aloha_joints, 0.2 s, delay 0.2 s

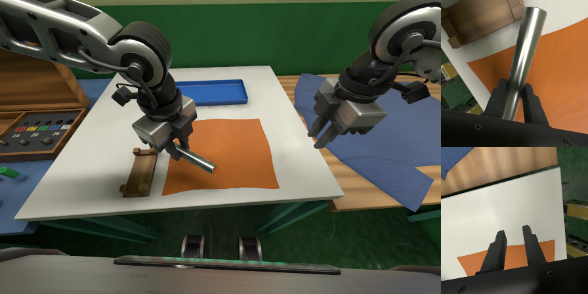R joints 84 60 -72 125 -85 102 -29, 352 -221 97, 0 0 -100, -100 -9 0, 26. L joints 120 35 -115 128 -74 71 -35, 319 109 76, 0 0 -100, 87 -49 0, 25. Torso joints 362. Base. Head 2 53. Camera 114 3 367, 60 2 -80, 4 -100 0
[2.096, 0.615, -2.004, 2.233, -1.290, 1.234, -0.611, 0.23, 1.460, 1.039, -1.253, 2.183, -1.487, 1.783, -0.515, 0.24, 0.362, 0.000, 0.000, 0.000, 0.036, 0.926]

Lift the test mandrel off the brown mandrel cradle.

[2.087, 0.476, -1.990, 2.145, -1.257, 1.203, -0.276, 0.00, 1.458, 1.040, -1.253, 2.184, -1.488, 1.782, -0.515, 0.24, 0.363, 0.000, 0.000, 0.000, 0.036, 0.926]
